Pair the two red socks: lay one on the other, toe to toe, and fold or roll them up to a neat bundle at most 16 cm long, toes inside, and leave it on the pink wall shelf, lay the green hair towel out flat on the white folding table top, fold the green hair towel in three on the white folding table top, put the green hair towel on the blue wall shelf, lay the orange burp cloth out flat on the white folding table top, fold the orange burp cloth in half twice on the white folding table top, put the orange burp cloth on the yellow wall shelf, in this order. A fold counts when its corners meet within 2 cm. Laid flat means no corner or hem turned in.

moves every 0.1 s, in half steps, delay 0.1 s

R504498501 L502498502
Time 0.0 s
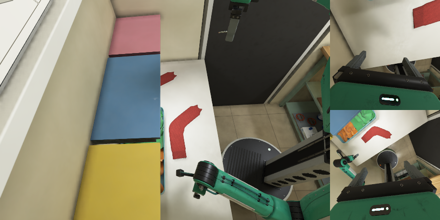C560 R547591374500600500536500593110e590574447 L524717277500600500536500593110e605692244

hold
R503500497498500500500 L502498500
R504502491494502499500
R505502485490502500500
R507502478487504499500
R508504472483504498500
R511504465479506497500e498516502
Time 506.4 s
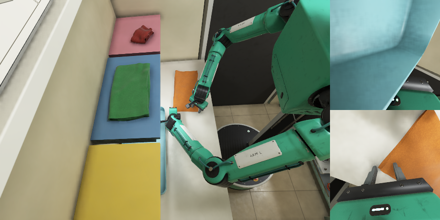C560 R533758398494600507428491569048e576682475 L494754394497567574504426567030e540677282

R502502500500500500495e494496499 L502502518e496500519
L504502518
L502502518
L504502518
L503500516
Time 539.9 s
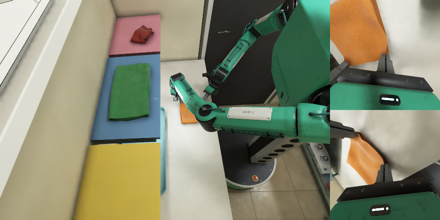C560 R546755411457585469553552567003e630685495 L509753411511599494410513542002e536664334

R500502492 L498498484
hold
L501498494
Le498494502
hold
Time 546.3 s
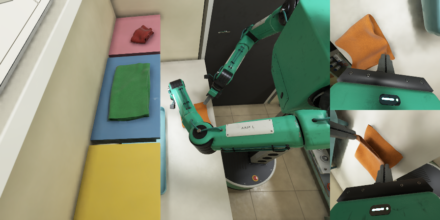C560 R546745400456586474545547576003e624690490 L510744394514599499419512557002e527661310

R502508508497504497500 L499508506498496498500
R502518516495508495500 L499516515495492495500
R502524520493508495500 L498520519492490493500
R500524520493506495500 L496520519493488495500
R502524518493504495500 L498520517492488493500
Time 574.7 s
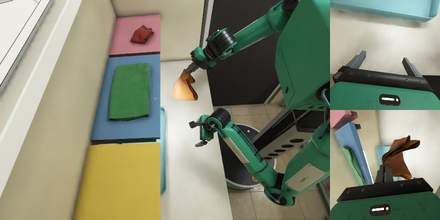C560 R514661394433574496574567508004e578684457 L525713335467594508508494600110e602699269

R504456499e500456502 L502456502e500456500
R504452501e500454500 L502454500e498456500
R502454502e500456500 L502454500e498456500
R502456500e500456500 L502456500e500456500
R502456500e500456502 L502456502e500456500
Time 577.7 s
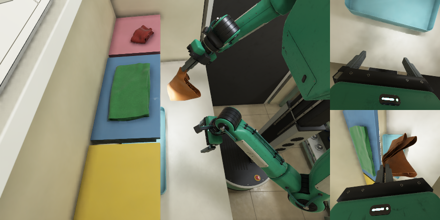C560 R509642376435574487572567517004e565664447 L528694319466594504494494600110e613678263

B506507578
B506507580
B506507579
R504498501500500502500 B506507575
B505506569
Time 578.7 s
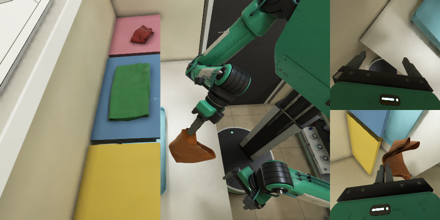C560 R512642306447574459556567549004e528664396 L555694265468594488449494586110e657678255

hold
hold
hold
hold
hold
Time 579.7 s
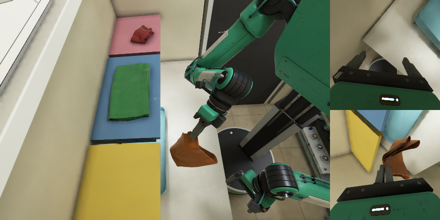C560 R513642304448574457555567550004e527664394 L557694263469594487447494585110e659678255

hold
hold
hold
hold
hold
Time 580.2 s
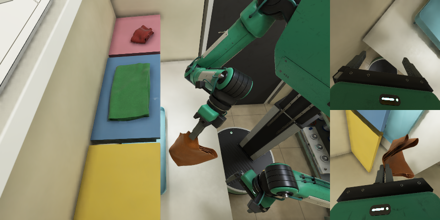C560 R513642304448574457555567550004e527664394 L557694263469594487447494585110e659678255

hold
hold
hold
hold
hold
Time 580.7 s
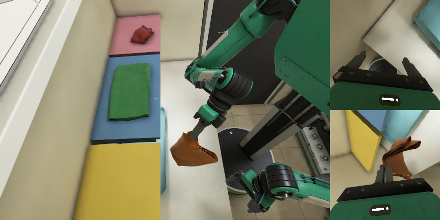C560 R513642304448574457555567550004e527664394 L557694263469594487447494585110e659678255

hold
hold
hold
R500470502497500505500
R500440500492502510500
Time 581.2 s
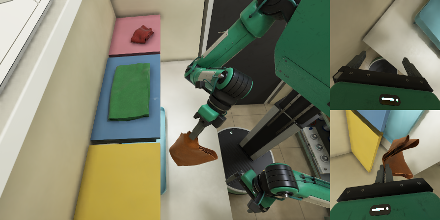C560 R513642304448574457555567550004e527664394 L557694263469594487447494585110e659678255

R497426497490504512500
R493428495490504512500e470472468
R489430494491502514500
R487430495491502514500
R484432493490502512500
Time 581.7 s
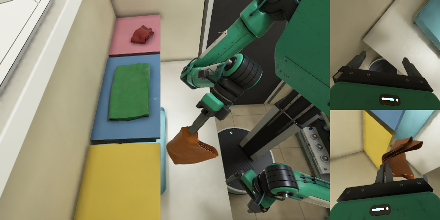C560 R511625302440565453549576543004e522658386 L557694263469594487447494585110e659678255

R482430492489504513500e471468472
R477428489490502512500
R470424484492500512500
R460432478492500512500e470460478
R451444474492500510500
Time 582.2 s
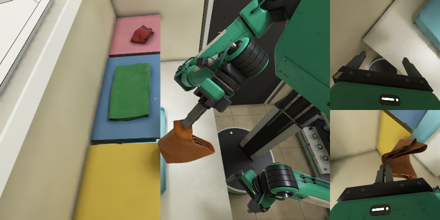C560 R505607299433555449541584536004e514650377 L557694263469594487447494585110e659678255

R440460470
R433474464e483474489
R425484457502500500500
R420488452e485472487
R419492450502500498500
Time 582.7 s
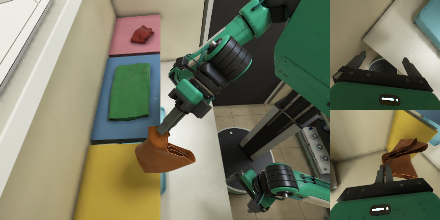C560 R489598290431551448539586534004e509642373 L557694263469594487447494585110e659678255

R424494453
R431496456501498496500e487474480
R438500459503498495500
R440500462505498495500
R440502462505498493500
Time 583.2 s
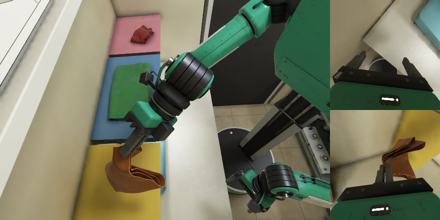C560 R469597277434555450542583536004e506635368 L557694263469594487447494585110e659678255

R442502462507498492500e490464474
R445504463507498492500
R449506464505498493500
R451510466505498493500
R454512467505498495500
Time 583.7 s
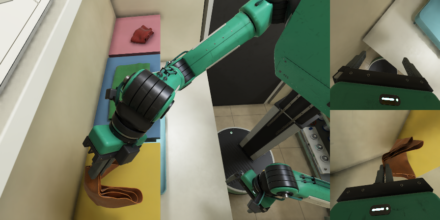C560 R454598267439562452547578541004e504626360 L557694263469594487447494585110e659678255

R458514468505498495500
R462516469507498492500
R468516474507498492500e498464474
R482510484
hold
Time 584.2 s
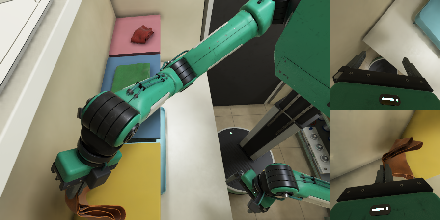C560 R442602258444569454551572546004e504618353 L557694263469594487447494585110e659678255

hold
hold
hold
hold
hold
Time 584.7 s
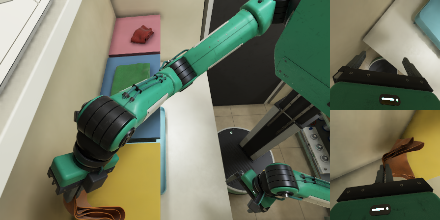C560 R441603257444569455551572546004e504617353 L557694263469594487447494585110e659678255

hold
hold
hold
hold
hold
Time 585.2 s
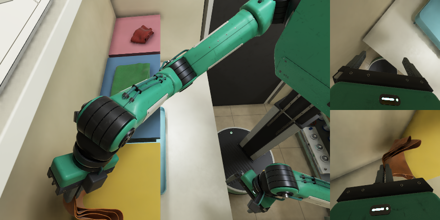C560 R441603257444569455551572546004e504617353 L557694263469594487447494585110e659678255

hold
hold
hold
hold
hold
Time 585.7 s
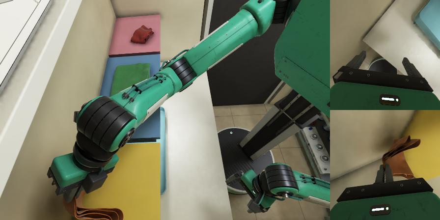C560 R441603257444569455551572547004e504617353 L557694263469594487447494585110e659678255

hold
hold
hold
hold
hold
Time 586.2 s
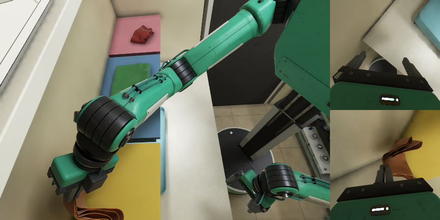C560 R441603257444569455551572547004e504617353 L557694263469594487447494585110e659678255

hold
hold
hold
hold
R501512504502500498500
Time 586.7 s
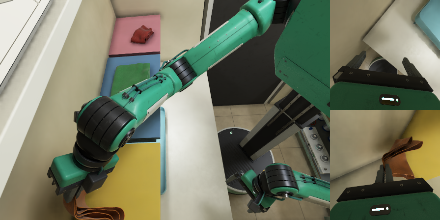C560 R441603257444569455551572547004e504617353 L557694263469594487447494585110e659678255

R501528506503498495500
R503538505503498493500
R506536507503498493500
R510536508505498493500
R510536508505498495500
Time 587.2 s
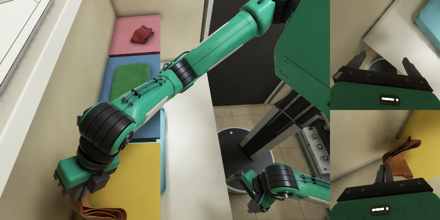C560 R442610258447572455554569548004e505620353 L557694263469594487447494585110e659678255

R510536510505498495500
R513536511505498495500
R516534515505498495500e501516514
R518534518505498495500
R521534522505498493500
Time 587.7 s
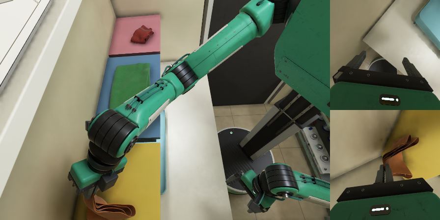C560 R444620260451576458556564552004e506625356 L557694263469594487447494585110e659678255

R524534523505498493500
R525534527505500495500
R525532527505500495500
R518518516
R508506507
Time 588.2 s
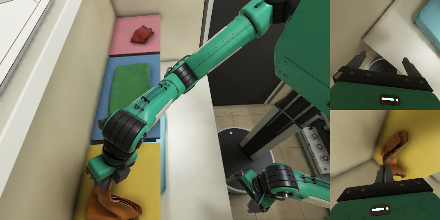C560 R450629266456580461558559555004e507632361 L557694263469594487447494585110e659678255

hold
R502498502
hold
hold
hold
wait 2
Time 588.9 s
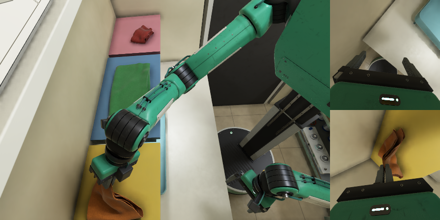C560 R450630266456581461559559556004e507633361 L557694263469594487447494585110e659678255

hold
R511516514500498500500
R522534526500496500500
R526544533500494498500
R524540534500494498500
R523540532500494498500e511532539
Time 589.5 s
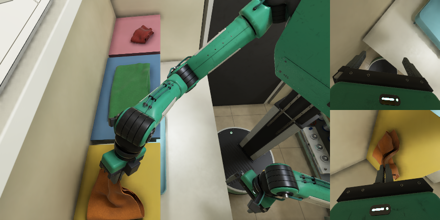C560 R454637271458581459557559557004e509638366 L557694263469594487447494585110e659678255

R523538530498496500500
R525534529498496502500
R525530529497496503500
R525528529497496503500
R523528530497496503500
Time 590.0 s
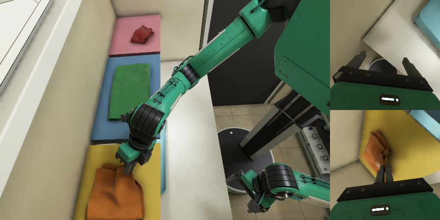C560 R460646278458579456554561558004e513648377 L557694263469594487447494585110e659678255

R520526526495496505500
R520524524495496505500
R519522522497498503500
R519518520497498503500e511514532
R516516519497498503500
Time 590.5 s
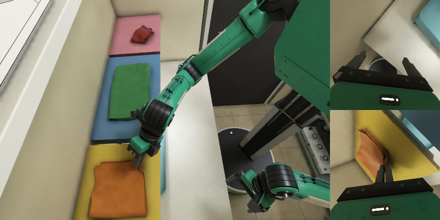C560 R465653284457576452551565557004e518655386 L557694263469594487447494585110e659678255

R514516517497496503500
R511510512498498502500
hold
hold
hold
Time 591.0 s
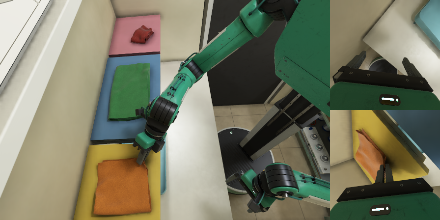C560 R467655287456574449548567556004e520658392 L557694263469594487447494585110e659678255

R500500498500500500515
R498498498500500500514
R500496500
R502494502500500500504
R505494505
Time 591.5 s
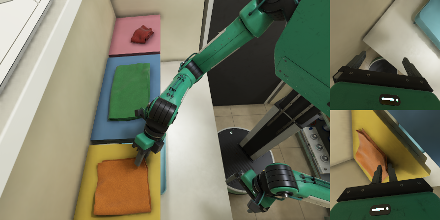C560 R466656287456574449548567556018e520658392 L557694263469594487447494585110e659678255

R508494508
R513494513
R518494516
R519496520
R519496520500500500505
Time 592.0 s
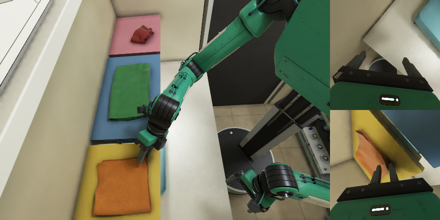C560 R469655290456574449548567556022e521658394 L557694263469594487447494585110e659678255

R516490519
R516484517500500500497
R511474514
R508464508
R502454502
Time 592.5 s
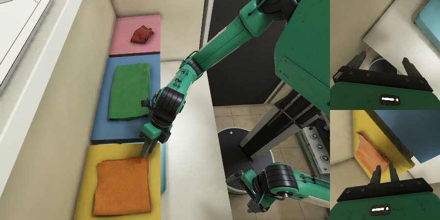C560 R472651294456574449548567556024e521659397 L557694263469594487447494585110e659678255

R502454498e476478483
R502468498
hold
hold
hold
hold
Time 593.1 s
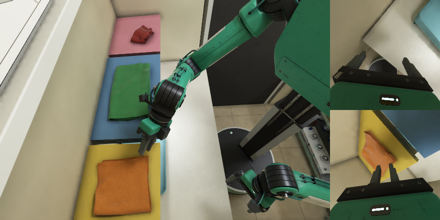C560 R472644293456574449548567556024e518656395 L557694263469594487447494585110e659678255

R502498500
hold
R502498500
hold
hold
R461498490500500500494
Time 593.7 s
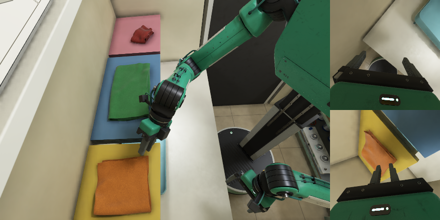C560 R472644293456574449548567556024e518656395 L557694263469594487447494585110e659678255

R419500477500500500488
R400502473
R406502476500500500496
R418500479e473466471
R426500482500500500493
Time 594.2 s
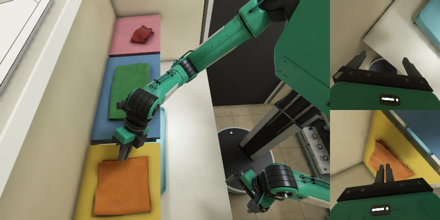C560 R452644287456574449549567556007e513650388 L557694263469594487447494585110e659678255

R438502487
R448506489
R457508491
R463508492
R468512495
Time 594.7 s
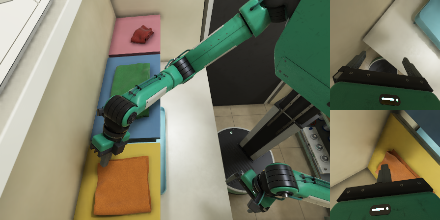C560 R437646283457575450549566557000e508644382 L557694263469594487447494585110e659678255

R472514496
R481514498
R489516498
R496510499
R500504500
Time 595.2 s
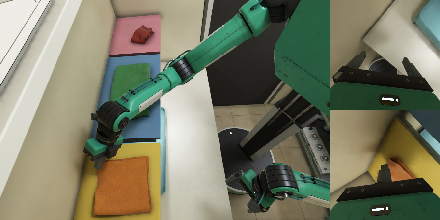C560 R431651282456575450549567556000e508642379 L557694263469594487447494585110e659678255

R502498502
hold
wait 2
R502504502
R502512502
R503516503
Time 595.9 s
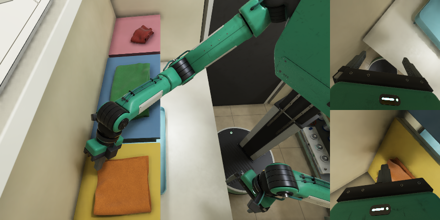C560 R431652282456575450549567556000e508642379 L557694263469594487447494585110e659678255

R505512503
R505508503
R505506503
R506504507
R508504508
